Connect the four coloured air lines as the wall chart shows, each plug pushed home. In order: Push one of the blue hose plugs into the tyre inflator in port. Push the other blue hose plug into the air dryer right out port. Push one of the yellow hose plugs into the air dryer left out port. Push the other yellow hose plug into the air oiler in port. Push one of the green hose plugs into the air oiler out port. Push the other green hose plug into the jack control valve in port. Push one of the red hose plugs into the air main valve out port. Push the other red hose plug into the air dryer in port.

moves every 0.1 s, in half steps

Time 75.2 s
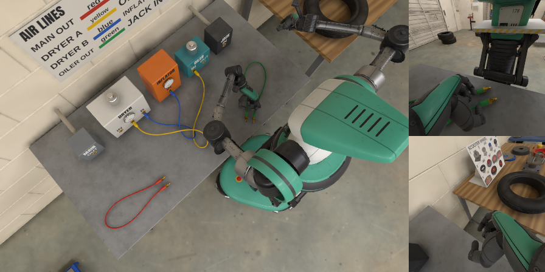C576 R596799462437577511550529581013t518527606i517567607m507544574r490540566l478539559e688738399 L559831363492584447401500516013t517473606i517433607m507457574r490460566l479461559e518779317

L500500500
hold
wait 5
L494506492
L488514483
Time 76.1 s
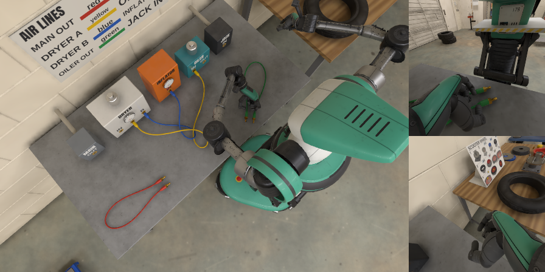C576 R596799463437577511550529581013t518527606i517567607m507544574r490540566l478539559e688738399 L558832363492585447401500516013t517473606i517433607m507457574r490460566l479461559e517779316

L488520481
L492522485
L494518489
L491514492
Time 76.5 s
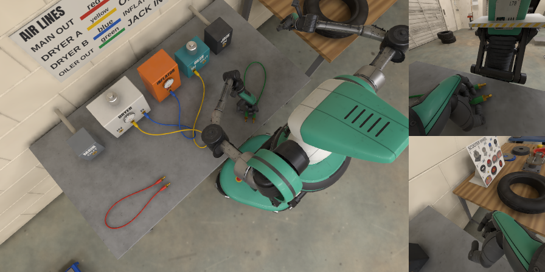C576 R596799462437577511550529581013t518527606i517567607m507544574r490540566l478539559e688738399 L556836359492585447401500516013t517473606i517433607m507457574r490460566l479461559e516781314

L491510495
L496508496
L504506496
L511504494
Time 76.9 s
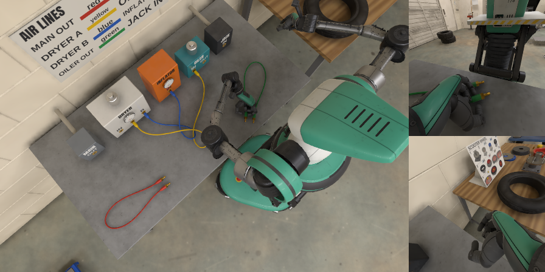C576 R596799463437577511550529581013t518527606i517567607m507544574r490540566l478539559e688738399 L556838358492585447401500515013t517473606i517433607m507457574r490460566l479461559e515781313

L510508495
L504510496
L500508497
hold
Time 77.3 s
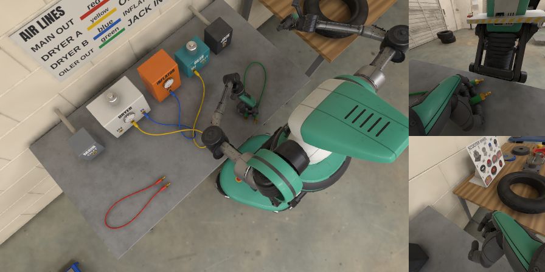C576 R596799463437577511550529581013t518527606i517567607m507544574r490540566l478539559e688738399 L557839358492585448401500515013t517473606i517433607m507457573r490460566l479461559e516782312

Lm499500501
hold
Lt500498500i500502500
L503502497t500496500i500505500m500500501
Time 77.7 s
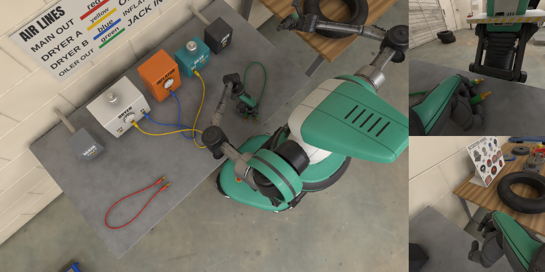C576 R596799462437577511550529581013t518527606i517567607m507544574r490540566l478539559e688738399 L557839358492585448401500516012t517473606i517433607m506457573r490460566l479461559e516782312

L506500497t500496500
L504500498500500500500t500496500i501505500
Li501505500
Li501505500
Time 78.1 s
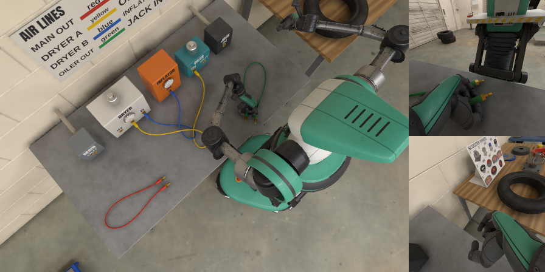C576 R596799462437577511550529581013t518527606i517567607m507544574r490540566l478539559e688738399 L558839358492585448401500515005t517468606i518439608m506457573r490460566l479461559e516782312

Lt500503500i500505500
Lt500498498i500504498
Lt501487494i502512493m500500498r500500498l500499498
Lt503477488i504518487m500500497r500500497l501500497
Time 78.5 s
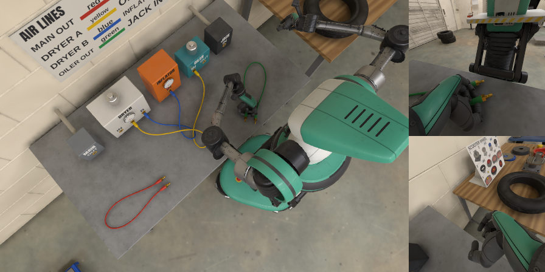C576 R596799462437577511550529581013t518527606i517567607m507544574r490540566l478539559e688738399 L558839358492585448401500515003t517468606i519443607m506457573r490460566l479461559e516782312

Lt503476486i505521485m500500497l501500497
Lm500500497r500500497l501499498
Lm500500497r500500497l501500498
Lm500500497l500500498
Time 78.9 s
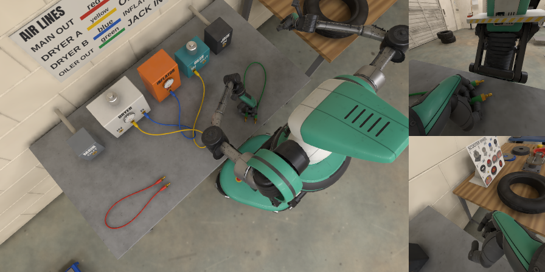C576 R596799463437577511550529581013t518527606i517567607m507544574r490540566l478539559e688738399 L558839357492585448401500515001t517465605i519443607m506457568r490460561l479460555e516782312

Lt503478486m500500497r500500497l500500498
L500496500
L499478501m500500497r500499497l500499498
L497458503500496500500e483482498
L492438512501482501500e471474490
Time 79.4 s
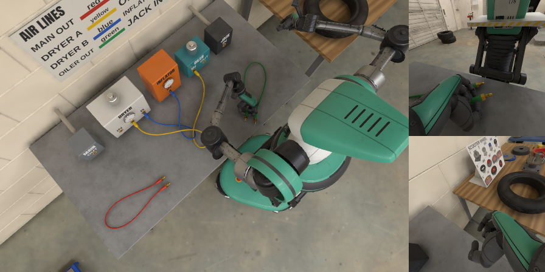C576 R596799463437577511550529581013t518527606i517567607m507544574r490540566l478539559e688738399 L557835358492585448401500515000t517465605i518443607m506457565r490459558l479460553e514781312

L486426517502464504500m500499498r500499498l500499498e461476477
L482432522500448506500e457480464
L482446522499438507500
L481460523499434507500i505522485m500499500r499499499
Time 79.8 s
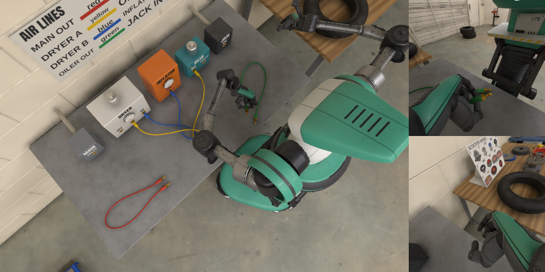C576 R596799463437577511550529581013t518527606i517567607m507544574r490540566l478539559e688738399 L555822362506585448402496482001t517465605i518443607m506456563r490458556l478459551e506777306

L479472525499434507500
L478480526497434506500
L477482528497434506500
L475486529496434507500e473488453
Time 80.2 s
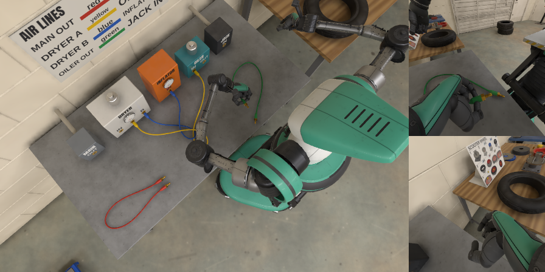C576 R596799463437577511550529582013t518527606i517567607m507544574r490540566l478539559e689738399 L551817368525585454421490439001t517465605i518443608m506455563r490458556l478459551e500776296

L477488528496434507500e475486457
L477490528495434506500e479488461
L475490529494434503500e483490462
L475492529494434503500e486488468
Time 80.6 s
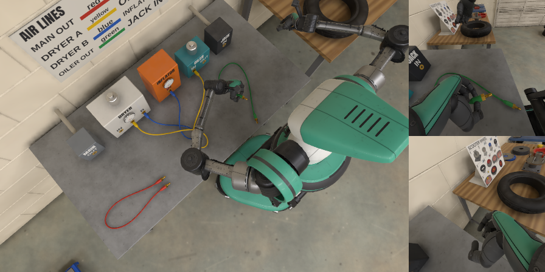C576 R596799462437577511550529581013t518527606i517567607m507544574r490540566l478539559e689738399 L547815374541585466458484411001t517465605i518443608m506455563r490458556l478459551e496773288

L477494528493434504500e486488474
L478496529492434503500e489488479
L478496529493434502500
L477496530493434499500
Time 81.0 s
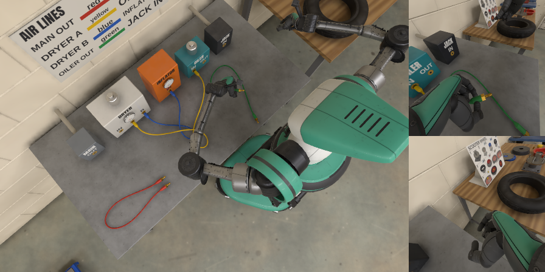C576 R596799463437577511550529582013t518527606i517567607m507544574r490540566l478539559e689738399 L542814381551584483504478402001t517465605i518442608m506455563r490458556l478459551e493771283

L478498529493434499500
L478498529491434497500
L478498529491434497500
L480500530491434497500e505502518
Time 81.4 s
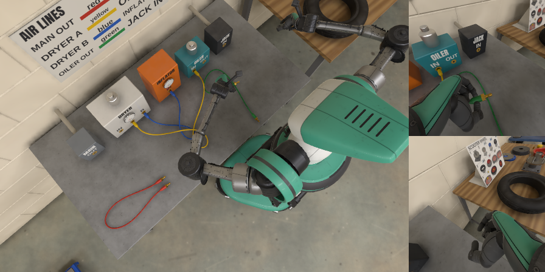C576 R596799462437577511550529581013t518527606i517567607m507544574r490540566l478539559e688738399 L538814388555583504547472416001t517465605i518442608m506455563r490458556l478459551e494771284

L481500529493434496500e508502527
L480502530493434496500
L480502530494434495500
L480502530494434495500
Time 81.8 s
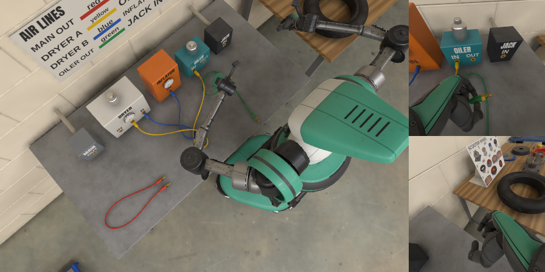C576 R596799462437577511550529581013t518527606i517567607m507544574r490540566l478539559e688738399 L533814395551582525579467448001t517465605i518442608m506455563r490458556l478459551e496772290

L480504530496432493500
L480506530496432493500e524510545
L480506530497434492500e527506547
L480506530498434493500e531508549
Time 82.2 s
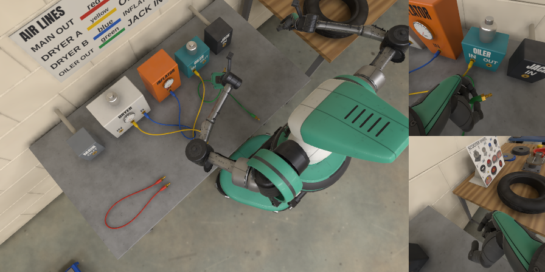C576 R596799462437577511550529581013t518527606i517567607m507544574r490540566l478539559e688738399 L528815402539581545592461491001t517465605i518442608m506455563r490458556l478459551e501775299

L481508529500434492500e535510550
L481512529500434492500e538510550
L478516532501434493500e543510551
L477522533501436493500e547508550
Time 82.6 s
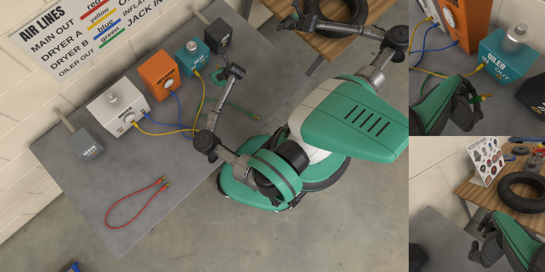C576 R596799462437577511550529581013t518527606i517567607m507544574r490540566l478539559e688738399 L523818409519579558583456533001t517465605i518442608m506455563r490458556l478459551e509777309

L475530532503442494500e547506547
L474538530504454496500
L474546528503466497500
L478540523501480499500
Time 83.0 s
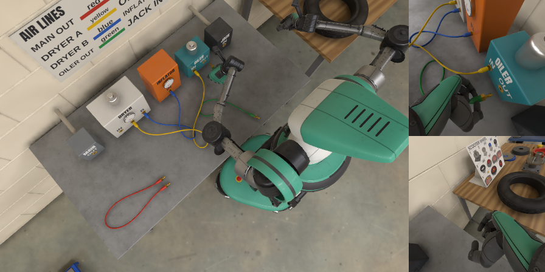C576 R596799463437577511550529581013t518527606i517567607m507544574r490540566l478539559e688738399 L517825415501578563566452558001t517465605i518442608m506455563r490458556l478459551e518778318

L484530517
L492516509
hold
hold
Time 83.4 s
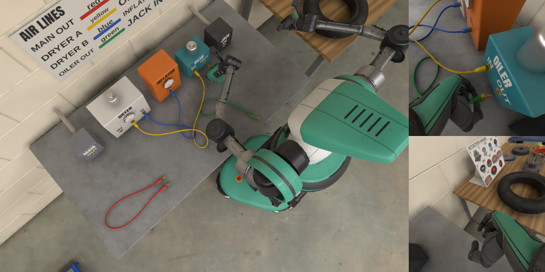C576 R596799463437577511550529581013t518527606i517567607m507544574r490540566l478539559e688738399 L515830418498578563564452561001t517465605i518442608m506455563r490458556l478459551e521778320

hold
L500500500
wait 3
L497504506497496497500
L493508510493492493500e516478524
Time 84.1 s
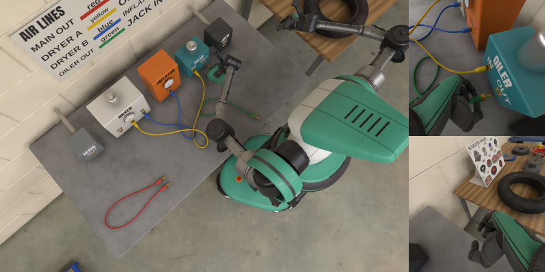C576 R596799462437577511550529581013t518527606i517567607m507544574r490540566l478539559e688738399 L515830418498578562563452561001t517465605i518442608m506455563r490458556l478459551e521778320

L488506516491490492500t504477486i505523484r500499500e521470533
L485502519493492493500e522468532
L488502516e519476523
L488498510e510480515
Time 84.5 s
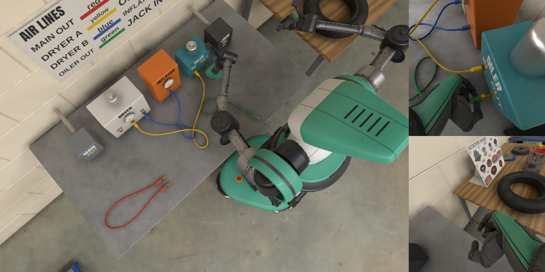C576 R596799463437577511550529581013t518527606i517567607m507544574r490540566l478539559e688738399 L513832421499581558557452567001t517465606i519442608m506455563r490457556l478459551e526772327

L489496506e502484510
L489494506
L490494507
L490494507
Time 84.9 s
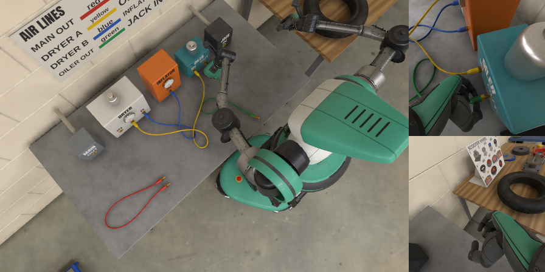C576 R596799462437577511550529581013t518527606i517567607m507544574r490540566l478539559e689738399 L511831422499581558557452567001t515465606i519442608m506455563r490457556l478459551e526770328

L492496506
hold
hold
hold
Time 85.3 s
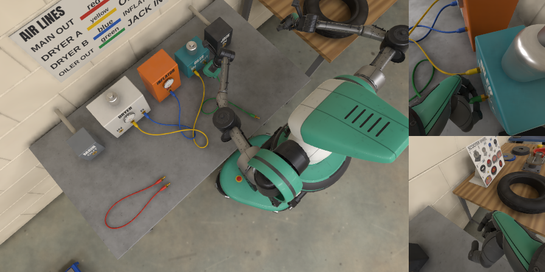C576 R596799462437577511550529581013t518527606i517567607m507544574r490540566l478539559e689738399 L510831423499581558557452567001t515465606i519442608m506455563r490457556l478459551e527769329

L493498507500498503500e509486508
L488496513e517480516
L486496517503498503500e522480518
L482496522e527480520
